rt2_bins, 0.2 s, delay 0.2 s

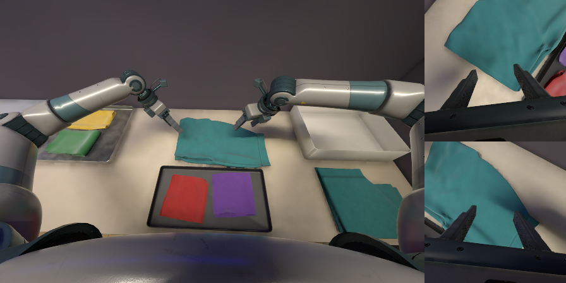R 586 -133 139, 27 25 -93, 38 -91 -14, 83. L 590 194 113, 1 -38 -93, -70 -66 26, 81. Base. Camera 128 2 672, 56 2 -83, 3 -100 0

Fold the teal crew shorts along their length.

0 141 159 124 119 138 115 102 118 122 125 138 133 152 108 128 128 128
